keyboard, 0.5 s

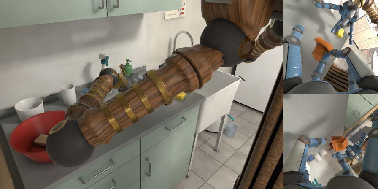R 103 554 1085, -55 50 -67, -32 -86 -39, 60, tips 0 -40 179, 146 0 157, 0 40 179, -146 0 158. L 10 509 934, 52 57 63, 36 -82 44, 0, tips 0 10 176, 116 0 177, 8 -7 173, -116 0 177. Camera 664, 0 49 87, 100 -1 0

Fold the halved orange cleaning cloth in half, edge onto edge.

-
